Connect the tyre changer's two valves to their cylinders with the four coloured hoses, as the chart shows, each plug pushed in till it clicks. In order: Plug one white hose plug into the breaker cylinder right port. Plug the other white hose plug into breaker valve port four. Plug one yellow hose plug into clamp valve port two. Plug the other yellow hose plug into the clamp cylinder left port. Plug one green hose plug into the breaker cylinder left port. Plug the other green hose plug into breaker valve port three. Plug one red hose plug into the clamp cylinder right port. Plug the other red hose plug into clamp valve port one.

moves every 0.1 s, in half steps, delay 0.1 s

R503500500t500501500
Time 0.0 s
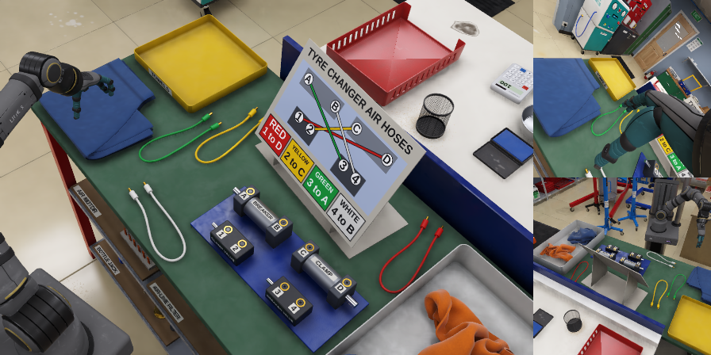C553 R411770499500600500559500581081t513490603i518589604m503589605e373736403

R509508495502502503500i500499500
R519520488506504508500t500512503i500492502m500496501
R534536478514506514500t500506501i500498501m500497500
R548552470520510522500t500505500i500495500m500495499
R558566464525512529500t500502499i500496499m500491499
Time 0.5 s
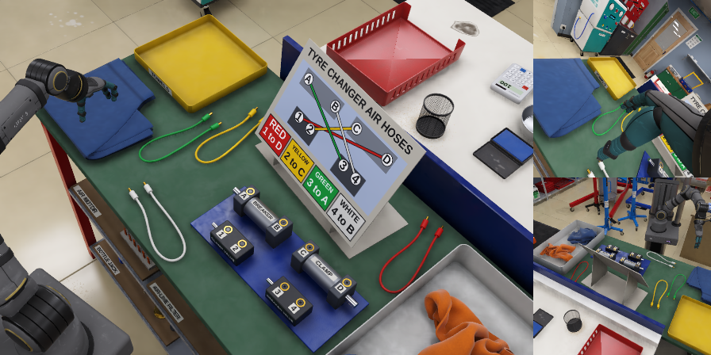C553 R415775497494600506561499579075t513498605i518584606m503586605e374734399

R566574458528514532500t500503500i500496500m500495500
R568578457529514533500t500505500i500495500m500494500
R569578458530514532500t500506500i500494500m500494500
R567580459529514530500t500505500i500490500m500489500
R565580459528514532500t500511500i500494500m500496500
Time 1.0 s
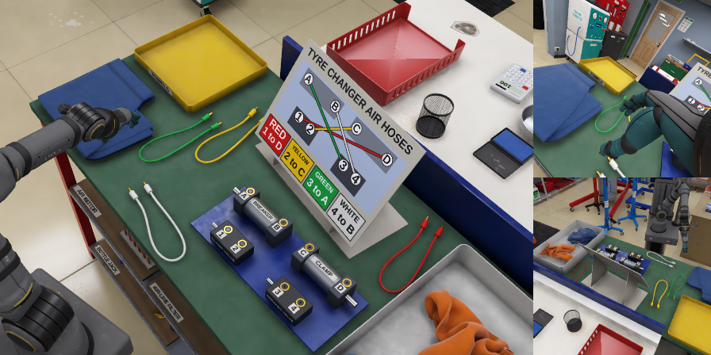C553 R425787491476594524567498574060t513504605i518575605m503576605e383727392

R560576460526514530500t500502500i500498500m500499500e615474471
R556568461525514529500t500504500i500495500m500496500
R551560465523514525500t500505500i500493500m500493500
R548554470520512519500t500507500i500493500m500491500
R544546475518510516500t501512498i500493499m500497499
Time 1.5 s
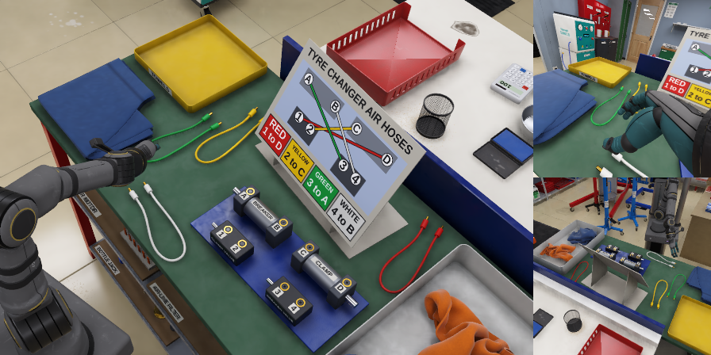C553 R435801484461582541573501568043t513512605i518566605m503567605e402722388

R533532484514508512500t500499500i500499500m500499500
Rt500502500i500497500m500496500
Rt500510498i500492499
Rt500501500i500499500m500499500
Rt500504500i500497500m500499500
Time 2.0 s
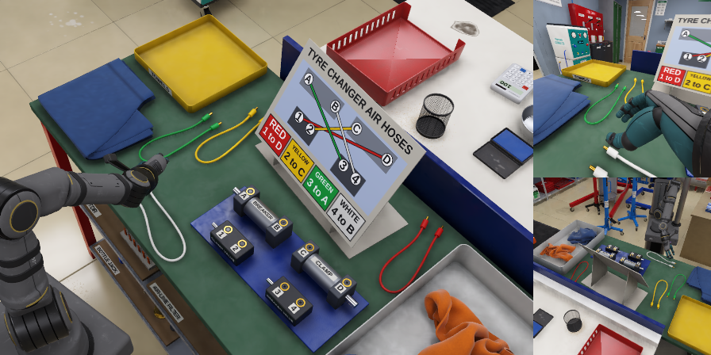C553 R440806482458576549576501565026t513521604i518558605m504561605e402723393

Rt500496501i500503501
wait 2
R500508500502502499500t500501500i500499500m500501500
R499520498503504495500t500507499i500495499m500499500
R496538501507508492500t500501500i500498500
R494550502509510488500t500505499i500496499
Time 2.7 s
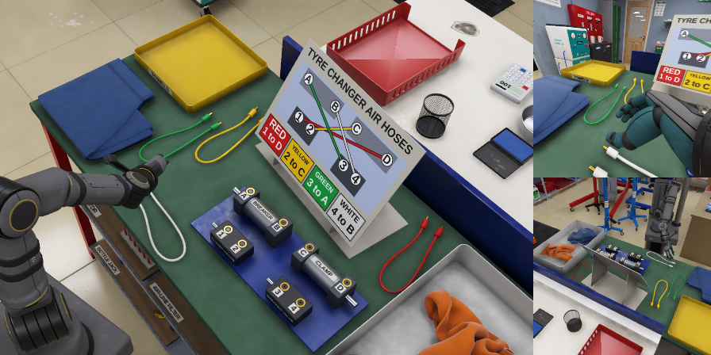C553 R440807482459576550577500564027t513520604i518559605m504561605e401724394

R494560502510514487500t500498500i500501500m500498500
R494562499509514485500e437544565
R496554498510514487500
R498544497507512489500
hold
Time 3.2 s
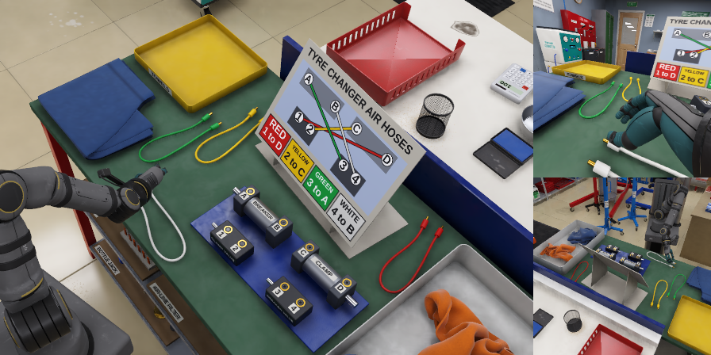C553 R438819482470576557581489557025t513521604i518558605m504559605e389732407

R502514499502504496500
R502506499
hold
hold
hold
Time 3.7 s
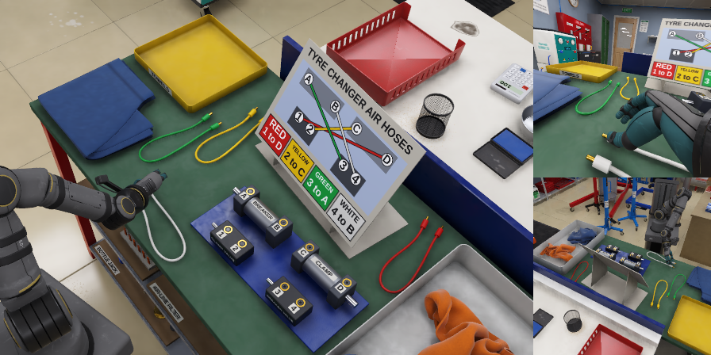C553 R438822482473576559582486555025t513521604i518558605m504559605e387734409

hold
hold
hold
R504498499
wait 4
R502502499
R502506499
R503510500e488514514
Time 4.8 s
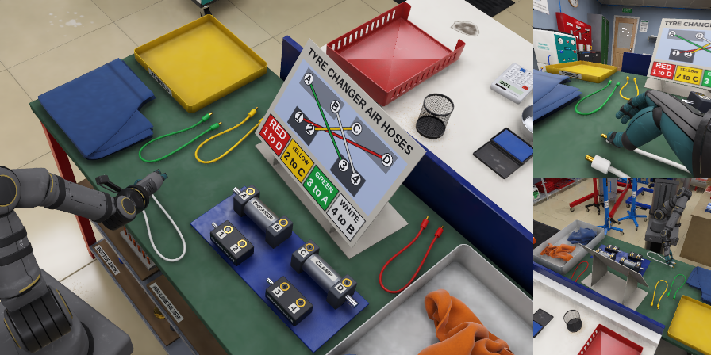C553 R439822482473576559582486555025t513521604i518558605m504559605e387734409

R501512502
R501514502
R501516502
R503516500
R503516500
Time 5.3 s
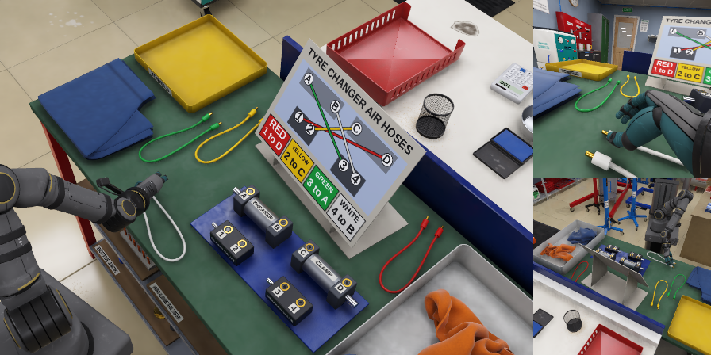C553 R439824482473576559582486555025t513521604i518558605m504559605e385736412

R504514499501498502500
R504516499
R504516499
R503516500
R503516500
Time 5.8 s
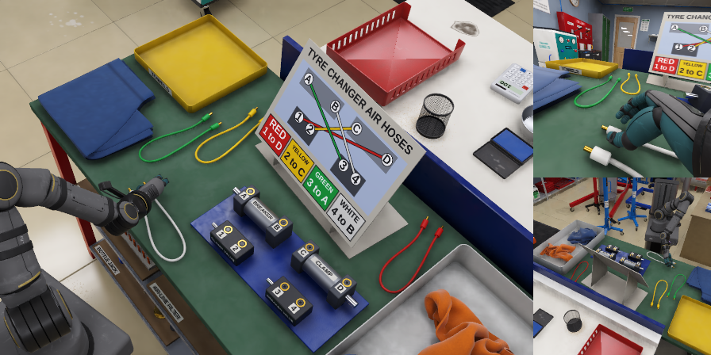C553 R439828482472576559582487556025t513521604i518558605m504559605e384740415

R502516499
R502514499
R503512500
R503508500
Rm500500501
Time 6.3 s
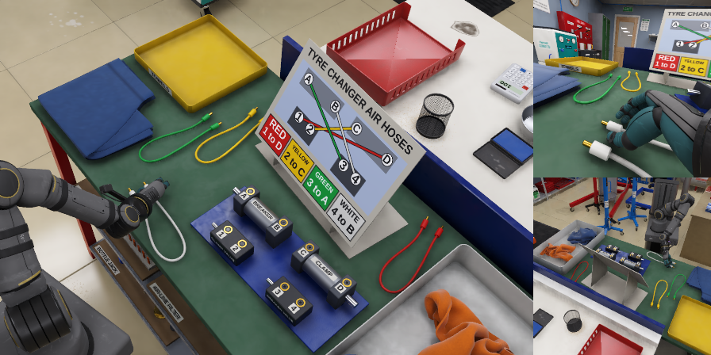C553 R439830482472575559582486556025t513520604i518558605m504558604e384742417

R502498499t499499501
Rm499501501
hold
R500500500
hold
Rm500501501
Rt500502499m501500500
R497500500t501515496i500493498m500496498
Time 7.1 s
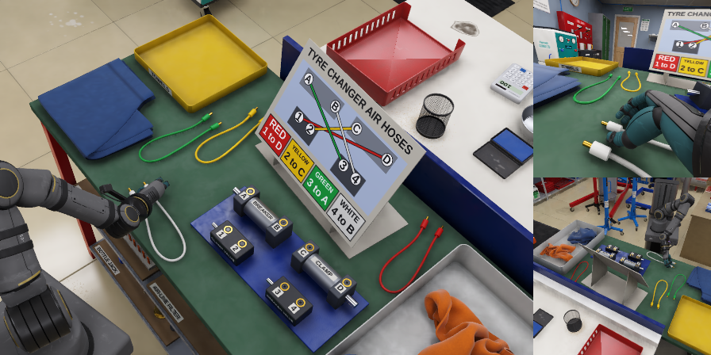C553 R439830482472576559582487556026t513520605i518558605m503558605e384742417

Rt502527490i499484495m500491497
Rt504535482i499477491m500487495
Rt503526486
Rt503523487i500483492m501490496
hold
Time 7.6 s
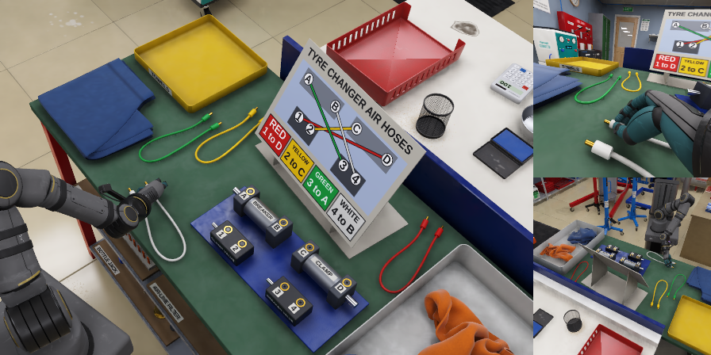C553 R438830482472575559582487556003t514536601i516550603m503553604e383742417

Rt503523486
R503502500
hold
Rt502518489i501487494m500493497
Rt500503498i501497499m500499499
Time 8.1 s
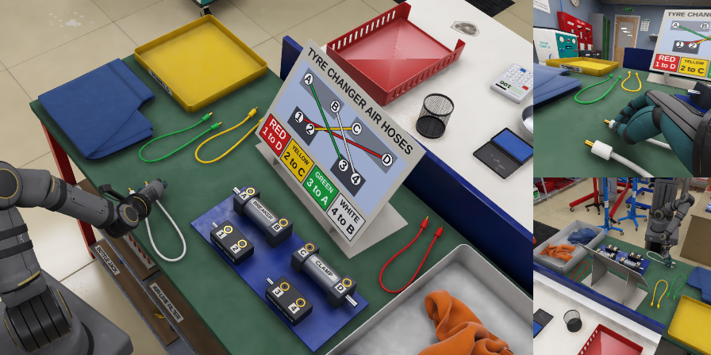C553 R439830482472575559582487556002t514537601i516549603m504553604e383742417

Rt499488503i501507502m500504501
Rt498483504i501509503m500505502
Rt498482504i501511503m499505502
Rt499490502i501505501
Rt500497500
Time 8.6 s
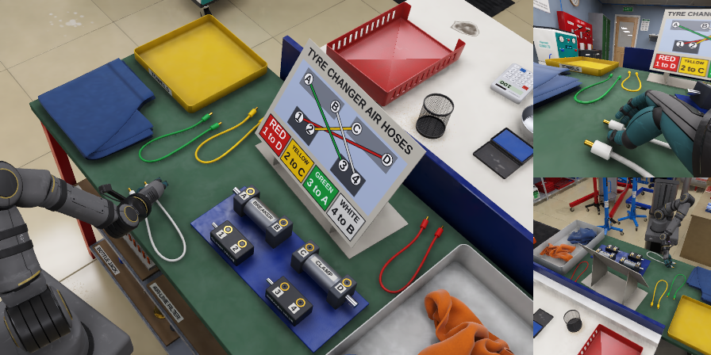C553 R439830482472576559582487556027t513519605i518560606m503557605e383742417

R502500499i500499499m500503500
hold
Rt500501500
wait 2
R501494502497500502500m500499500
R502488503492502503500e500486487
R504476505485504507500e502474473
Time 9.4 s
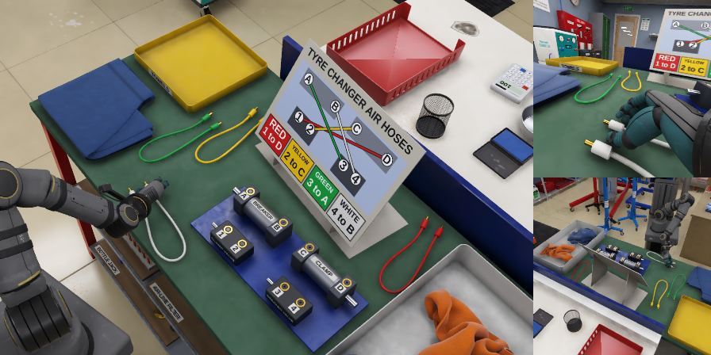C553 R438830482472576559582487556027t513520604i518559605m503560605e384742417

R505468506479508509500m500499500
R505464506477508510500
R505466506481508508500
R507476505
hold
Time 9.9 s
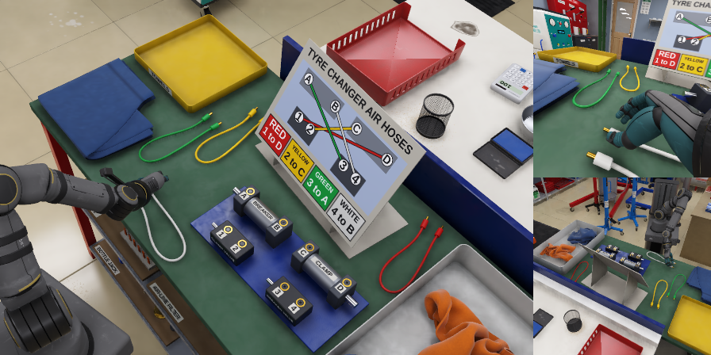C553 R439824483470581550585499553026t513520604i518559605m503559605e388733409

R504492502496502501500
hold
R502498499
hold
hold
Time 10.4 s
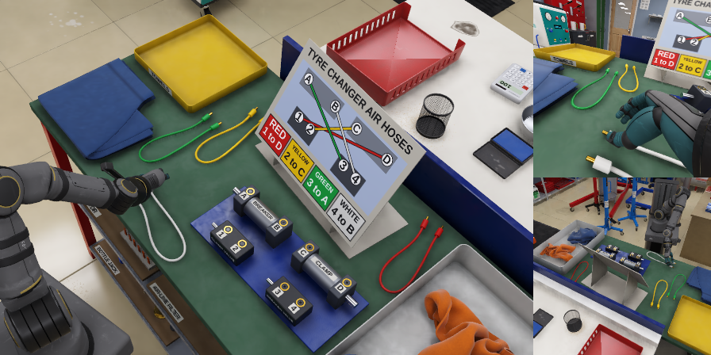C553 R439823483470582548585501552026t513520604i518559605m503559605e389732408

Rt500498500i500503501m500499499
Rt500491501i499511502m500490493
Rt500480501i497521501m501480478
Rt500474499i496524498m501481467
Rt500478498i496519497m501490471
Rm501497482
hold
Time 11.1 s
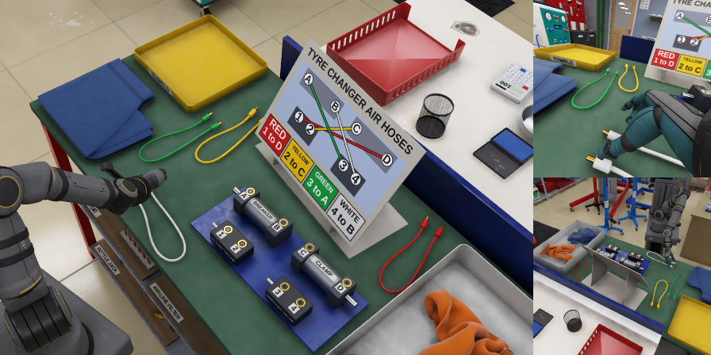C553 R439823483470582548585501552054t513495605i514585605m505537572e389732408

Rm500499495
Rt500504501i500499500m500500496
R503500500500498500500t500509500i500494502
R503502500500496500500t500512496i500489497
R501504502500492500500t500513489i500485490
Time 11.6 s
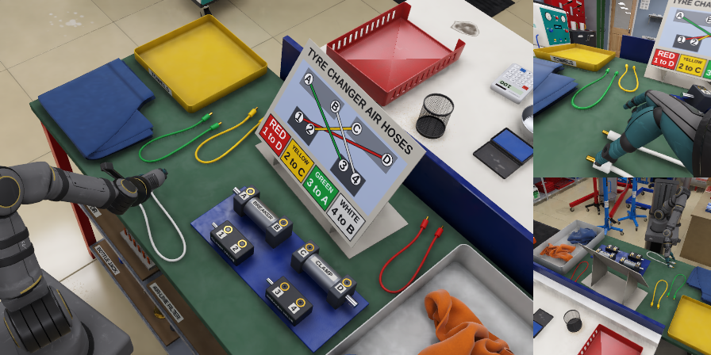C553 R439823483470582548585501552052t513496604i513585605m505536562e389732408

R501508502500490500500t500511487i500488487
R501508502501486502500t500510490i500491489
R503510500501486502500t500510495i500490495
R503510500501486502500t501510498i501490498
R504510502500486500500t501505500i501495500
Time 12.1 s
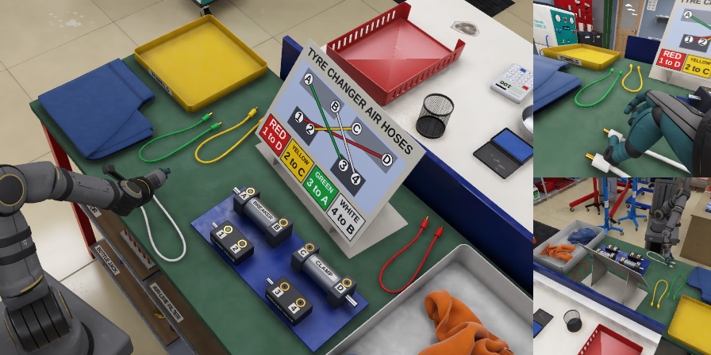C553 R439824484466582546581501558026t513513591i513566591m505536562e390733410

R502510503500486500500t500502500i500495500
R503510500500486500500i501496500
R501508502500486500500
R503506500500488500500t500503500i500498500
Rt500501500
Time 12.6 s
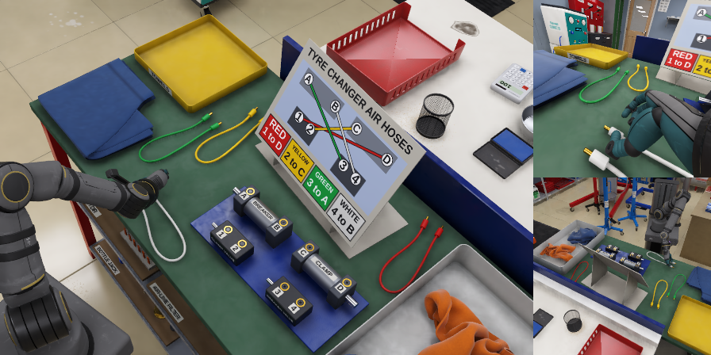C553 R439827484462582543576501565017t514518591i515557591m505536562e391735413

Rt501507498i501493498m500500499
Rt501502500i500500501m500500501
Rt501500500m500500501
Rt500499501i499503501
hold
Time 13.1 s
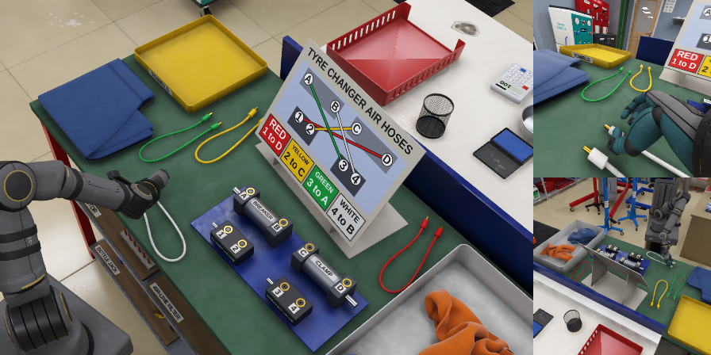C553 R439827484461582542573501568011t514522590i515555592m505536562e392736414

hold
R500496497502506503500
R501490494505516503500e498488484
R500484490507524505500
R499482488507528505500
R500486490507524505500
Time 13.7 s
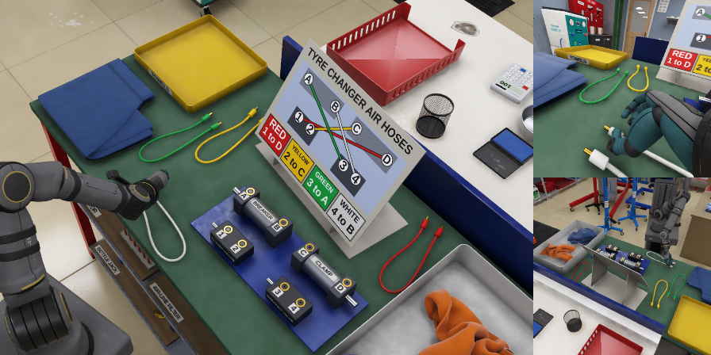C553 R439825483463580547579500562012t514522591i514556592m505536563e391734411

hold
hold
R502498499
hold
hold
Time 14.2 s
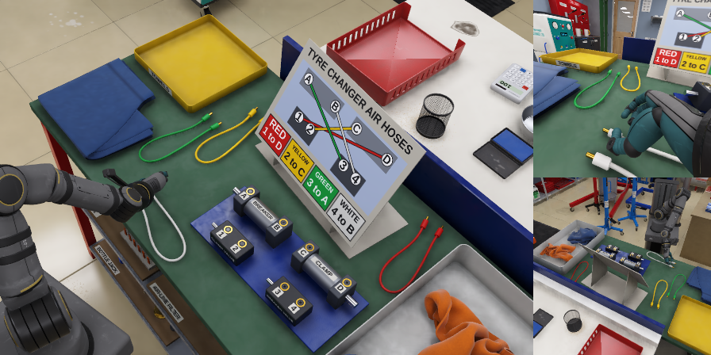C553 R439824482466578552584500555012t514522591i514556592m505536563e390733409

hold
Rt500499501i499502502
Rt500493508i498510509
Rt501481513i498522513
Rt499474511i499524509
Rt500476505i501519503
Rt498485500i501511499
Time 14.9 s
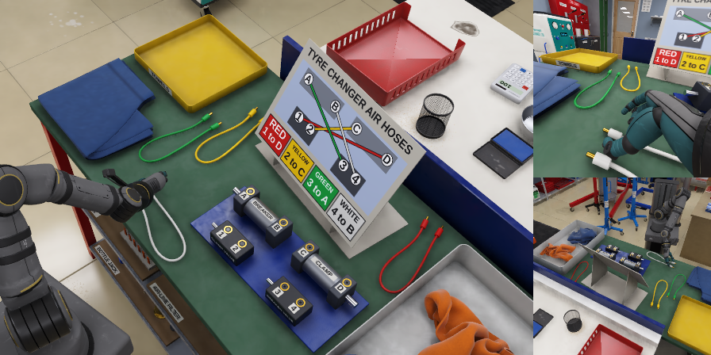C553 R439824482466578552584500555046t514500604i512581605m505536563e390733409

hold
hold
Rt499501500i500499500
R503500500t500507501i500493501
R501502502t500512501i500489501
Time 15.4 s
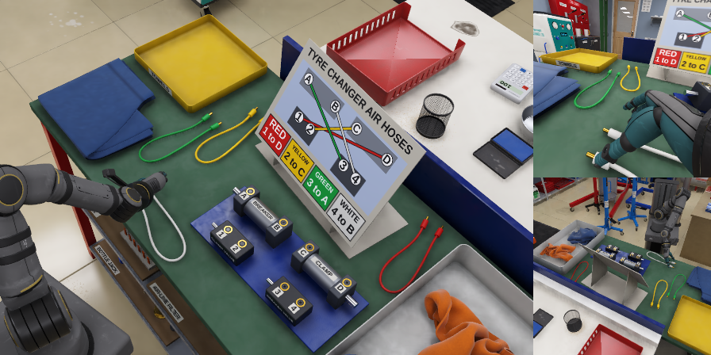C553 R439824482466578552584500555055t513492604i513583606m505536563e390733409

R501504502t500514501i500490500
R501506502t500512500
Rt500511500i500494499
R503506500t500511500i500491500
R503506500t500510500i500490500
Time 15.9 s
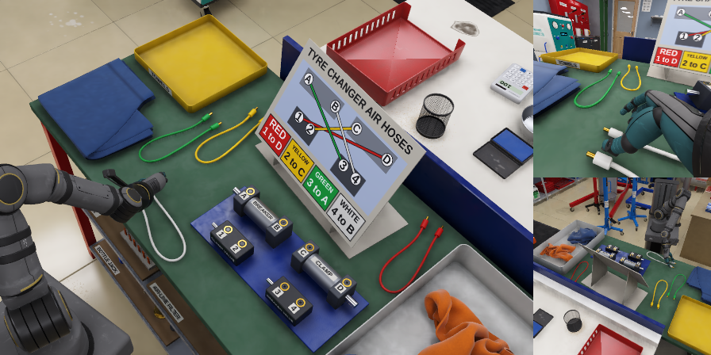C553 R439825483466578552584500555032t513509605i513571606m505536563e389734410

R501506502t500509500i500489500
R501506502t500507500i500494500
Rt500503500i500495500
R500504500497500500500t500502499i500494499
Rt501512497i502485496m500500498
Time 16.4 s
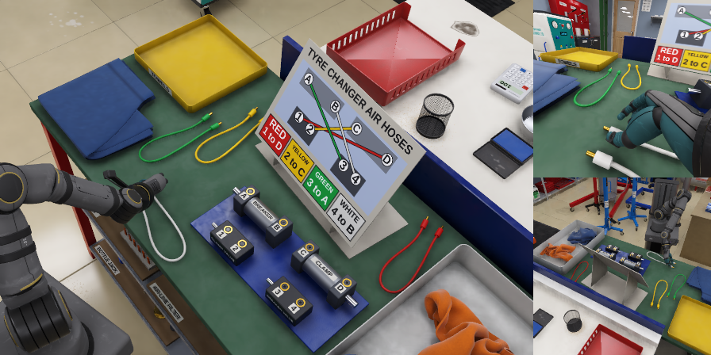C553 R439826483466578552584500555015t513520605i513559606m505536563e389735412

Rt500501500i500499500m500500499
R503500500500500500500i499504501m500500501
Rm500500501
hold
R502500499
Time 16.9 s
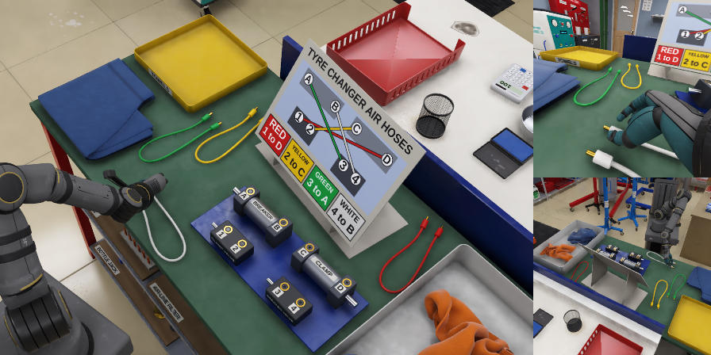C553 R439826483466579551584501555012t513522605i513556606m505536563e389735412

hold
R502504499
R503508498
R503514498
R503516498
R502516499
R502516499
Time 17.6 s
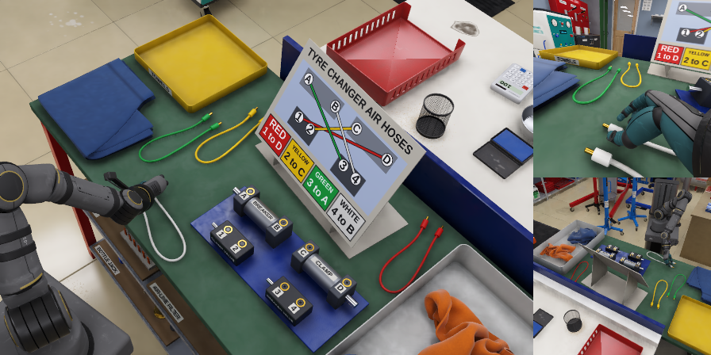C553 R439828483466579551584501555013t513522605i513557606m505536563e388737413

R500516500
R500514500
R502510499
R502500499
Rt499500500
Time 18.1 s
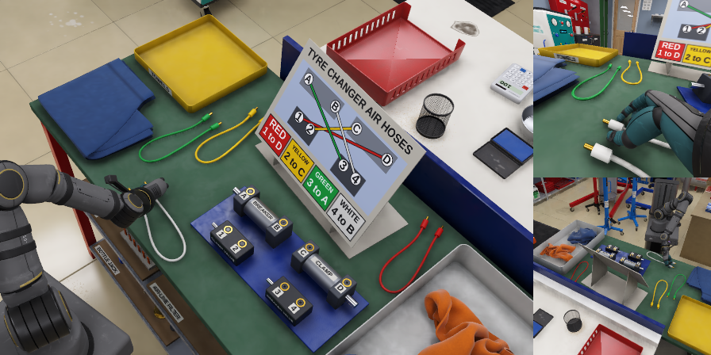C553 R439831483466579551584500555013t513521605i513556605m505536563e387739415

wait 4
Rt499501500i500499500
Rt499505500i500494500
hold
Rt499506500i500494500
Rt500505500i501494500
Rt500505500i501494500
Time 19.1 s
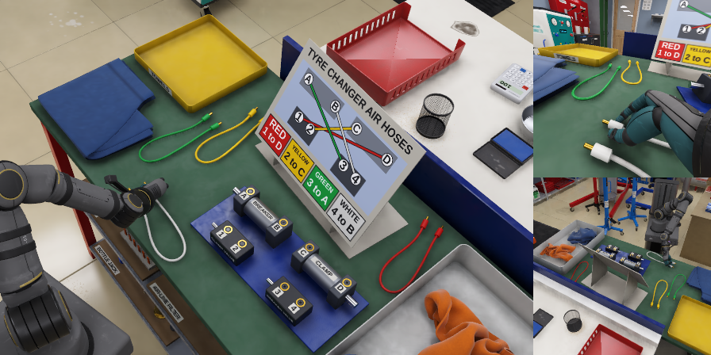C553 R439831483466579551584501555006t513526605i513551606m505536563e387739415

Rt500504498i501495498
Rt500510496i501489495m500500498
Rt501516494i503484493m500500497
Rt500512496i502489496
Rt500508498i501494498m500500497
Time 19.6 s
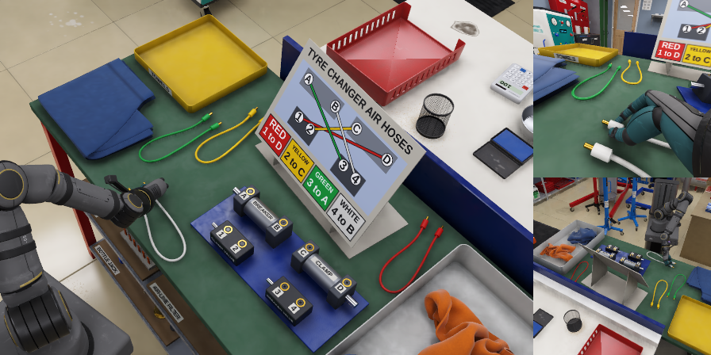C553 R439831483466579551584501555003t513527604i514548605m505537560e387739415

Rm500500497
R503496500t501509497i501492497
R503490500i501491497m500500497
R503482500
R502474499m500500497
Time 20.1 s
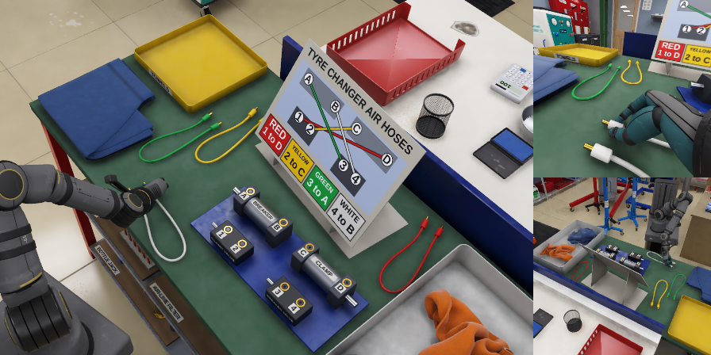C553 R439830483466579551584501555003t513528604i514549605m505537557e387738415

R500468500
R500464500m500500498
R502462499
R502462499
R504464499m500501499
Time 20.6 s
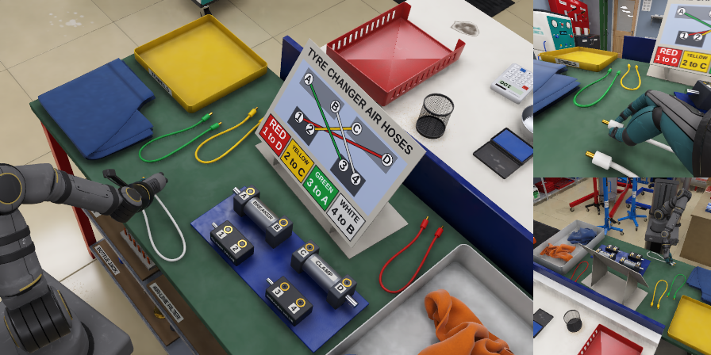C553 R439825483466579551584501555003t513528604i513549605m505537554e388734410

R503470500
R503480500e512484480
hold
hold
R502498499
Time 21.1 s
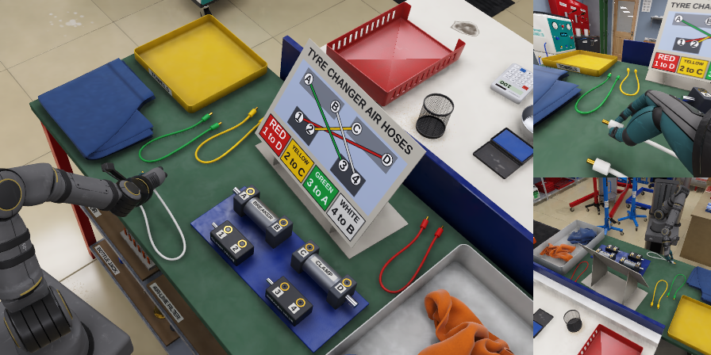C553 R439819483466579551584501555004t513528604i513549605m505538553e391730405

hold
hold
R503492500496500498500t501511497i502489496
R503484500491500495500t501514495i502486494
R507472499483500488500t501515495
R512466499475500484500
